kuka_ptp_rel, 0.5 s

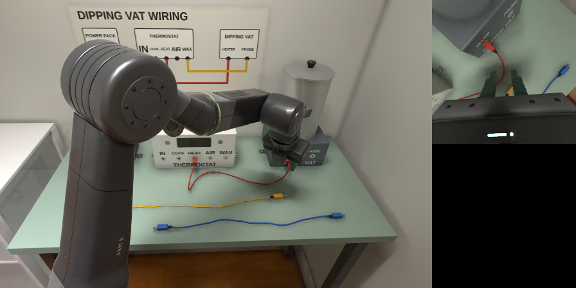R joints 13 33 74 0 49 0, 639 -206 96, 39 -10 -91, -23 -97 1, 28. Torso joints 283. Camera 43 -270 593, 71 35 -61, 45 -89 2

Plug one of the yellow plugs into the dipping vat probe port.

PTP_REL {A1 -2.24, A2 -1.66, A3 7.05, A4 -10.58, A5 -4.72, A6 24.77}
